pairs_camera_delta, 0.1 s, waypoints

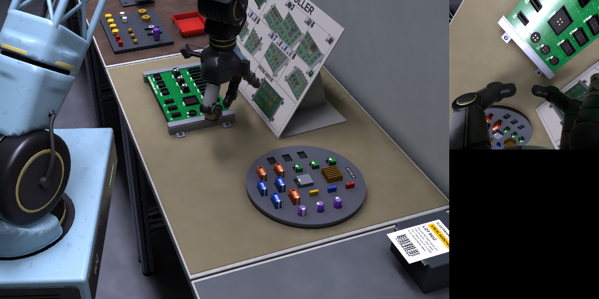R -6 -92 1482, -1 77 63, 46 -56 69, 27, tips 0 -27 158, 30 124 157, 0 24 160, -30 126 156. Camera 919, 0 -79 -62

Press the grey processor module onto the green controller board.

position x=+16 y=+13 z=-16 rotation rx=-0.3 ry=-6.0 rz=-5.0 grip=-1 thumb thumb_x=+0 thumb_y=+0 thumb_z=+0 index index_x=+0 index_y=+1 index_z=+0 middle middle_x=+0 middle_y=+0 middle_z=+0 ring ring_x=+0 ring_y=-2 ring_z=+1
